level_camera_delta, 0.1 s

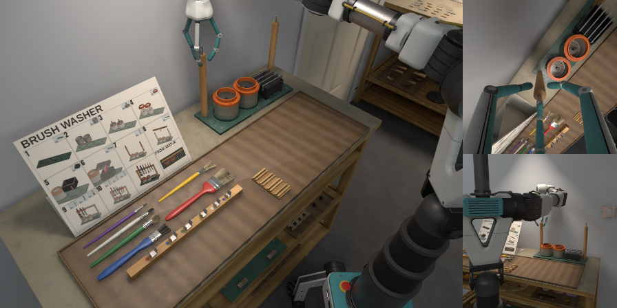R -88 597 1018, 0 100 0, 80 0 -61, 37, tips 0 -25 199, 22 13 200, -22 13 200. Base. Camera 851, 1 72 70, 100 -2 0

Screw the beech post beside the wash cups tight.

R500501500500458500499t500500500i500500500m500500500 B500500500
